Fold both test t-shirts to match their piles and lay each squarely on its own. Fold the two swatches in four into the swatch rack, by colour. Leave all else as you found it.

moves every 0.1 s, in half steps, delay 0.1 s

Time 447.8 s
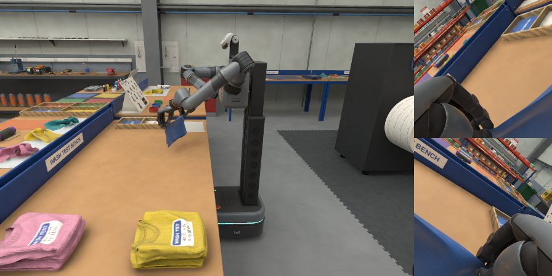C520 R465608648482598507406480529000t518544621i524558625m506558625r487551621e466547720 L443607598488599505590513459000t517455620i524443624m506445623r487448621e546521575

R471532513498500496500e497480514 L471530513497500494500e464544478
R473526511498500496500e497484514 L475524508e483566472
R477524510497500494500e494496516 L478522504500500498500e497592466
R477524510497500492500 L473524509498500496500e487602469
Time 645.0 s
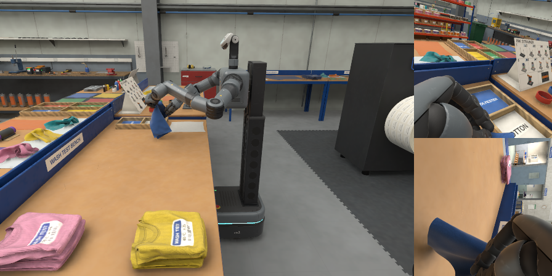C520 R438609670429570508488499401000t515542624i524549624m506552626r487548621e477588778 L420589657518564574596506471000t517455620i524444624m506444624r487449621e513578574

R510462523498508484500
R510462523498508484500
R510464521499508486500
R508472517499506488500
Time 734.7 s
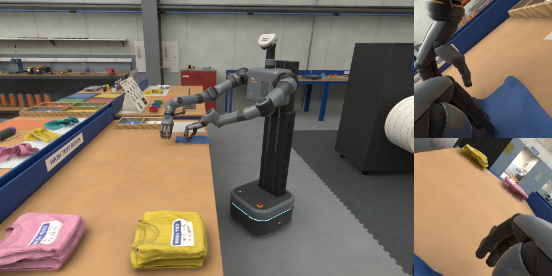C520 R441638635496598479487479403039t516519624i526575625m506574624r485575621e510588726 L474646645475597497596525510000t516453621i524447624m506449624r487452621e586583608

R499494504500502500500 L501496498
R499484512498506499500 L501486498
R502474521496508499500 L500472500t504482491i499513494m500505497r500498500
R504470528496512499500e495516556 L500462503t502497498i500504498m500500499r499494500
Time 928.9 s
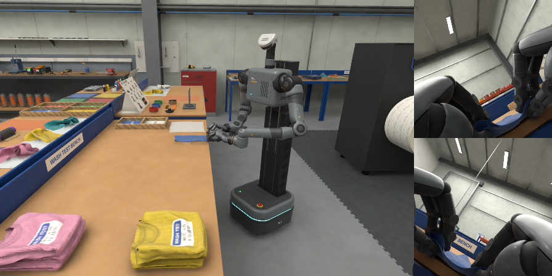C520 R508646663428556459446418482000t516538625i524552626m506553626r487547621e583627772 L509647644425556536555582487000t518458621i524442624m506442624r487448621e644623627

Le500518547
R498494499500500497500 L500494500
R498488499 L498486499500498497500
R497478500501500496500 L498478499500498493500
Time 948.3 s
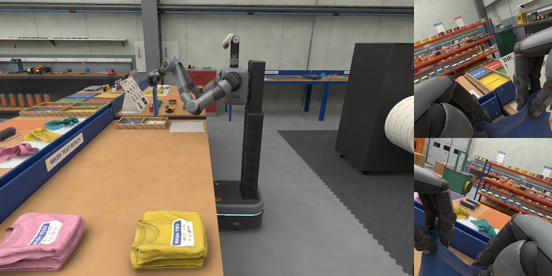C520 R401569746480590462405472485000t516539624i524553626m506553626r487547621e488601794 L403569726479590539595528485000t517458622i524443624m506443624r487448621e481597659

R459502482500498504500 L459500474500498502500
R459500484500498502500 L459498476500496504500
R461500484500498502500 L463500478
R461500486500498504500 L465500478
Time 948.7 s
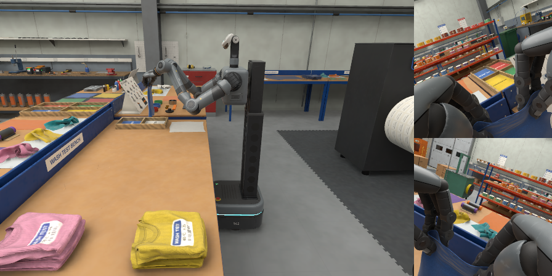C520 R392569741479590461406471483000t516539624i524553626m506553626r487547621e484598791 L394569721477590538594530486000t517458622i524442624m506443624r487448621e480595658

R465500488500498504500 L465500480500498502500
R466502490500498504500 L465500482500496504500
R466502492 L467500486
R466502496500498502500 L466500490500496504500
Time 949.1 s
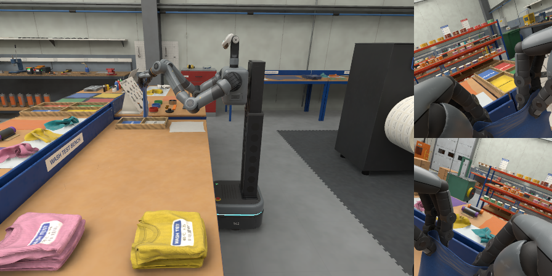C520 R385570738478589461407468481000t516539624i524553626m506553626r487547621e481594788 L387570718475589538594531488000t517458622i524442624m506443624r487448621e478593657

R468502498500498504500 L468502492
R470504498 L468504492500500504500
R470506500 L468504492
R470506500500500504500 L470506494500498504500
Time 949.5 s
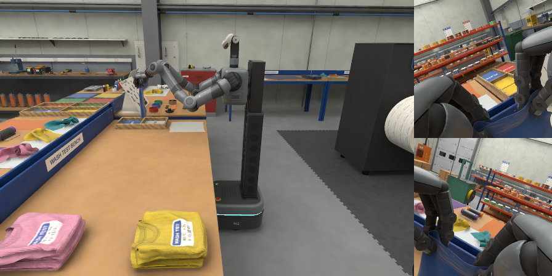C520 R378570737477589460408467481000t516539624i524553626m506553626r487547621e479591787 L380570717473589538594533488000t517458622i524442624m506443624r487448621e477590658

R472508501 L472510495
R476512503 L476510497500500504500
R482512503500502504500 L482512497
R488512503 L488512497
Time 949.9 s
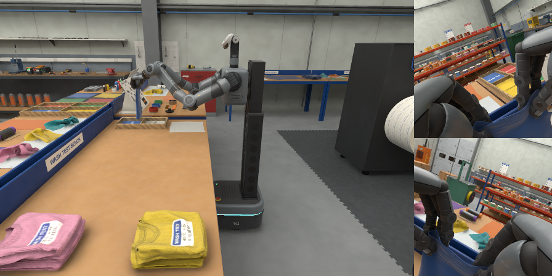C520 R372572737475588460408465481000t516539624i524553626m506553626r487547621e477589785 L374573716471588537593535489000t517458622i524442624m506443624r487448621e476588659

R494516504 L492514496500500504500
R496518504502500502500 L494516496
R498522502502500504500 L496520496
R498524504500500504500 L496524498500498502500
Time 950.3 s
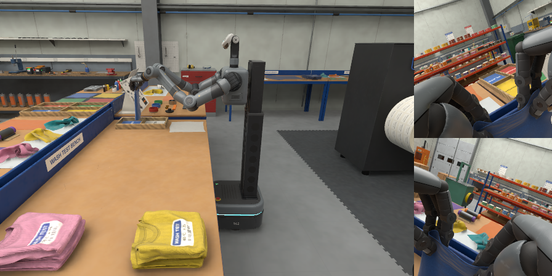C520 R370576737473588461409463481000t516539624i524553626m506553626r487547621e477590785 L372576716470588538592537488000t517458622i524442624m506443624r487448621e476590659

R498526504 L498526498500498504500
R498526502500500502500 L500524498500500504500
R500524502 L500520498
R502518502500500502500 L500516498
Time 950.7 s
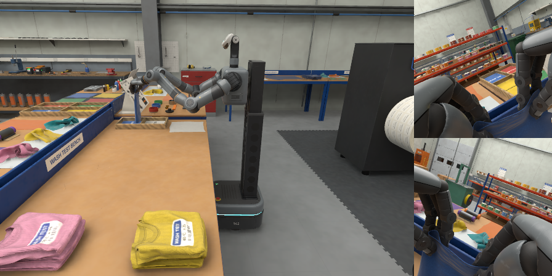C520 R370581737471587460410462481000t516539624i524553626m506553626r487547621e479593785 L372581716468587537592538489000t517458622i524442624m506443624r487448621e478593659

hold
hold
R500500502
hold
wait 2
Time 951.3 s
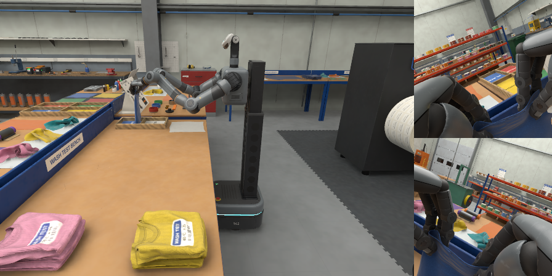C520 R370583737471587460410461481000t516539624i524553626m506553626r487547621e480594785 L372583716468587537592539489000t517458622i524443624m506443624r487448621e479594659

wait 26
R500504502 L498504498500500502500
R496508502500500502500 L496508496
R492512502 L492514498500500502500
R490514501502500504500 L488516497500500504500
R488516503 L488518497500500504500
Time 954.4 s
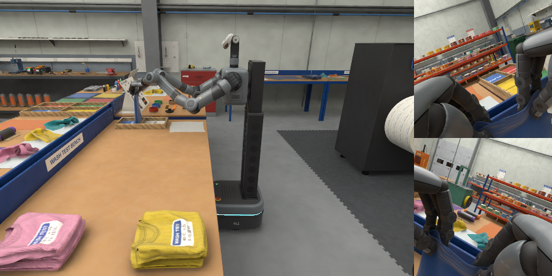C520 R369584737470587460410460481000t516539624i524553626m506553626r487547621e480595785 L371584716467587538591540489000t517458622i524443624m506443624r487448621e479594659

R488518503500500504500 L488518497500500504500
R486516503 L484518495500500506500
R484518503500500504500 L482516497
R480516501500500506500 L482516497500498504500
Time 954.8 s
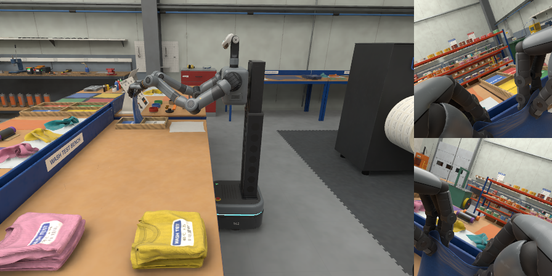C520 R366588737468586460411458481000t516539624i524553626m506553626r487547621e480595784 L368588716464585538590543488000t518458622i524442624m506443624r487448621e480595660

R480518501500502506500 L482514497500498506500
R480516503500502506500 L480516497500500506500
R478514503500500506500 L478514497500500506500
R478516501500500506500 L478514497500500506500
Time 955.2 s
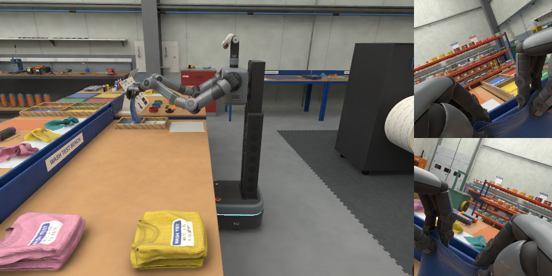C520 R361591737464584460413454481000t516539624i524553626m506553626r487547621e480594782 L363592716461584537588546489000t518458621i524443624m506444624r487448621e479594661

R478518501500500506500 L476518497498500506500t503474487
R478520503500500506500 L476518497498500506500
R478520503500500508500 L478518497500500508500e494490496
R478522503500500508500 L478520495500500508500m500508497e495490490
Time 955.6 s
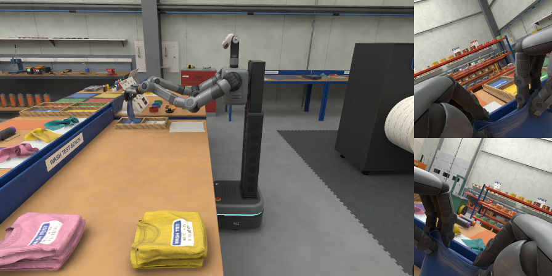C520 R356595736461583459415450481000t516539624i524553626m506553626r487547621e478593781 L358595716458583537586549488000t518457621i524442624m506445623r487448621e478593663

R478522501502502508500 L476520495500500508500i498519493e494488498
R478524501502502508500 L478522495499500510500i498519492r500501500
R480526503500500508500 L480524495499500510500i498520492
R482526505500500508500 L482524497500498508500t504473486m500508496
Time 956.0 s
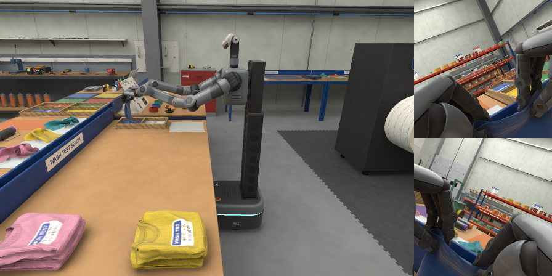C520 R351600736456580460418446481000t516539624i524553626m506553626r487547621e477591778 L353600716453580537583554488000t517457622i524442625m506446624r487448621e477590663

R486524503500500508500 L484522497500498508500r500501500
R490526501500500508500 L488524495500500506500
R490526501500500506500 L492524496500500506500
R490524501500500506500 L492524496500500506500i498520491
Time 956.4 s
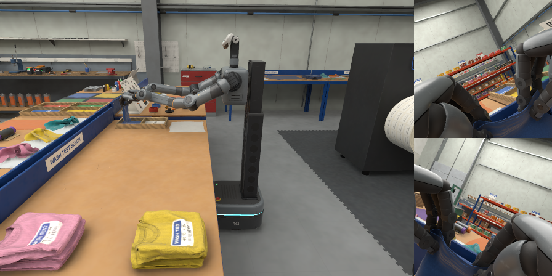C520 R348605736452577459422441481000t516539624i524553626m506553626r487547621e476590777 L349605716449578537580559488000t517457622i524442625m506446624r487449621e477590666

R492524504500502506500 L492526496500500506500
R494526504500502504500 L492526498500500506500
R494528502502500504500 L494528498500500506500
R496526502502500506500 L494528498500500506500
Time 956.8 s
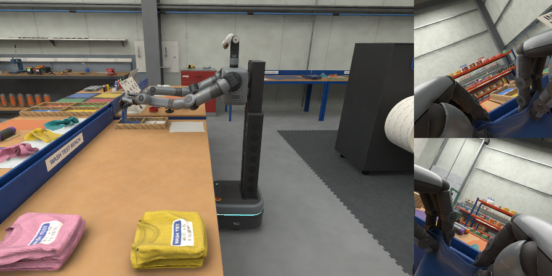C520 R346610736449575459424438482000t516539624i524553626m506553626r487547621e476588775 L348610715445575537578562488000t517457622i524442625m506446624r487449621e477590670

R498526502500500506500 L496526498
R498522504 L498520498500500504500
R500514504500500502500 L498514498
R500508502 L500508498
